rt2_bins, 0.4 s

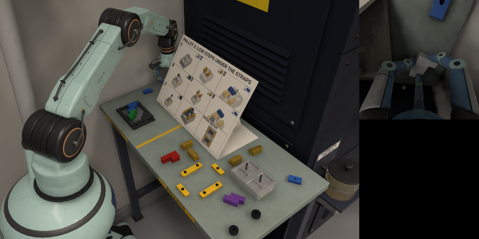R 492 413 885, 0 0 -100, 26 97 0, 37, tips 0 -15 145, 29 16 146, -28 15 146. Base. Camera 10 -697 1679, 32 69 -65, 89 -46 -4

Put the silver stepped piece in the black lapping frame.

0 124 129 147 128 128 136 215 128 128 128 127 128 128 129 127 128 128 128 128
